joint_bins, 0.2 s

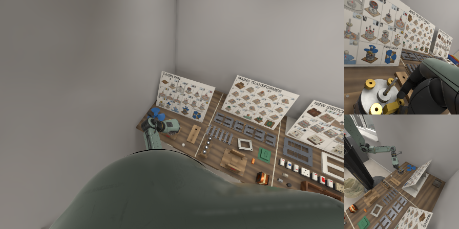R joints 2 4 87 -44 -85 92, 528 -161 103, 9 -12 -99, 0 -99 12, 4, tips 12 40 147, 22 72 149, 9 54 76, -13 51 67. Torso joints 834. Base. Head -17 57. Camera 97 -21 1001, 52 -16 -84, -30 -95 0

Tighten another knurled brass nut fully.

135 114 144 135 158 93 0 125 124 131 127 132 131 128 128 128 128 128 128 128 128 128 128 128 128
